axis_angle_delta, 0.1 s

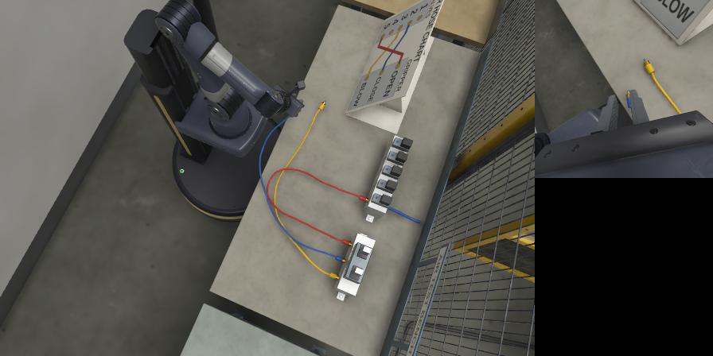R 282 97 928, 18 57 -80, 95 -31 0, 22. Base. Camera 502 -540 2292, -14 24 -96, 91 41 -3

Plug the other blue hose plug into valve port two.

position: 0.1 0.0 -1.3; rotation: 0.35 -0.07 -0.93 1.3
base: 0.0 0.0 0.0
